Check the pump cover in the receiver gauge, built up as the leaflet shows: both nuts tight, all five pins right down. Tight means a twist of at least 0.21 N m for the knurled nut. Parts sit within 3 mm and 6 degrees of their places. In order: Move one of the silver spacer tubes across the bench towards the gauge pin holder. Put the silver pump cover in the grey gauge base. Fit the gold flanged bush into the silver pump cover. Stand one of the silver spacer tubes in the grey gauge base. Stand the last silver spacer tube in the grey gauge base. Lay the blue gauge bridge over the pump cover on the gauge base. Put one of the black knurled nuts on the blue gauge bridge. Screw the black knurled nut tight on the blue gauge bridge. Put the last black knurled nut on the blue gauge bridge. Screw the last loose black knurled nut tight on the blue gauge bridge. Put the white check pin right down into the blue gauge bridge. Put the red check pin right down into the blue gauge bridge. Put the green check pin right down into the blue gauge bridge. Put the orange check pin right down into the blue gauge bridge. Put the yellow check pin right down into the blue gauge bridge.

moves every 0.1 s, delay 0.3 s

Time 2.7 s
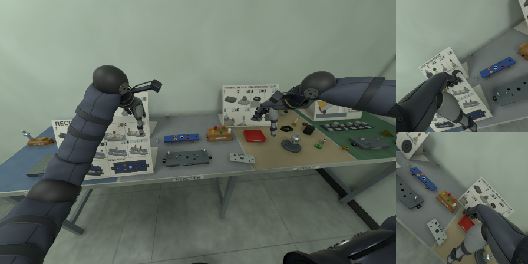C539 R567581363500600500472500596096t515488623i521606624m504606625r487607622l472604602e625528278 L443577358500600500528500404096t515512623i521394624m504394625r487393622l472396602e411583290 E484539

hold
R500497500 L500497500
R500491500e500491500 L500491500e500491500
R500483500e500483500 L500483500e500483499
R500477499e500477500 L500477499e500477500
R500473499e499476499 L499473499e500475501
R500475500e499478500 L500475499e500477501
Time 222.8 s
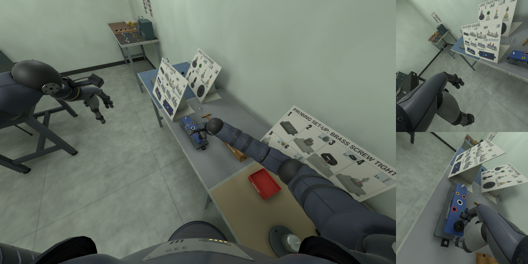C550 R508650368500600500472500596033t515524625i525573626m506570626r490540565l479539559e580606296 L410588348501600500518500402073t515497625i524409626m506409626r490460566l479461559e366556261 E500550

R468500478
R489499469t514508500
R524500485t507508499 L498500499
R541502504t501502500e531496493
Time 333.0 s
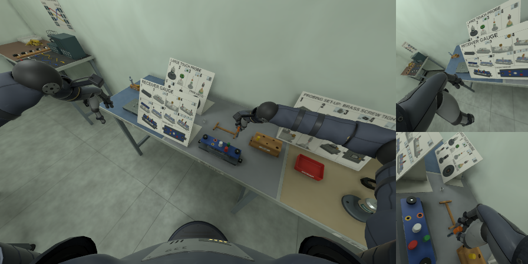C550 R551628366500600500487500599004t514536624i526557626m506553624r490543556l478542551e617566292 L409588348500600500518500402073t515497625i524409626m506409626r490460566l479461559e365556261 E500550

R470512500501506500500
R483513500500505500500t505517494i495483493
R493509499500503500500
hold
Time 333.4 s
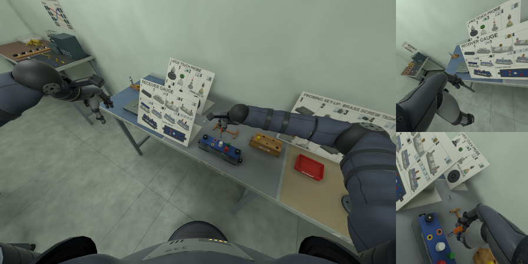C550 R527631366500600500496500600004t514536624i526557626m506553624r490543556l478542551e600572305 L409588349500600500518500402073t515497625i524409626m506409626r490460566l479461559e365556261 E500550

hold
hold
hold
R501501500502500502500
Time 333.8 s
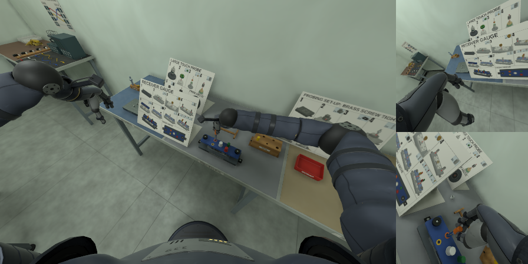C550 R524634366500600500500500600004t514536624i525557626m506553624r490543556l478542551e597574306 L409588348500600500518500402073t515497625i524409626m506409626r490460566l479461559e365556261 E500550

R502502500503500503500t506517494m501498499
R503502499503500503500
R502502498503500502500
hold
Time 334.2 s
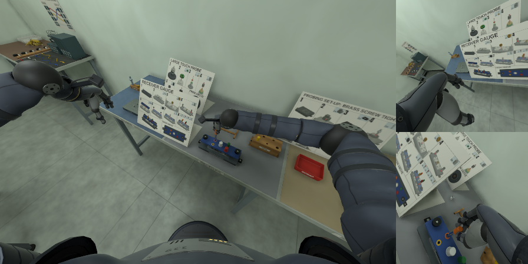C550 R525635366498600502500498600004t514536624i525557626m506553624r490543556l478542551e598574306 L409588348500600500518500402073t515497625i524409626m506409626r490460566l479461559e365556261 E500550

hold
hold
hold
Ri495483493m500499500
